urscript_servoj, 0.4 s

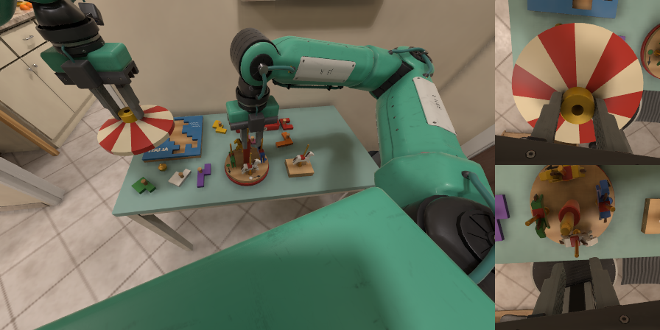R joints 95 44 -77 129 -77 101 -87, 417 -155 188, 0 0 -100, -13 -99 0, 28. L joints 111 33 -83 106 112 -102 57, 500 102 297, 0 0 -100, -34 -94 0, 34. Torso joints 515. Camera 124 -27 517, 55 -22 -81, -37 -93 0
servoj([1.6533, 0.7715, -1.3376, 2.2460, -1.3409, 1.7584, -1.5106]) # right
rq_move(191) # right
servoj([1.9299, 0.5692, -1.4418, 1.8467, 1.9524, -1.7842, 0.9897]) # left
rq_move(175) # left
set_torso([0.515])

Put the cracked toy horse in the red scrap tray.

servoj([1.6235, 0.7707, -1.3560, 2.2552, -1.3818, 1.7415, -1.5013]) # right
rq_move(198) # left
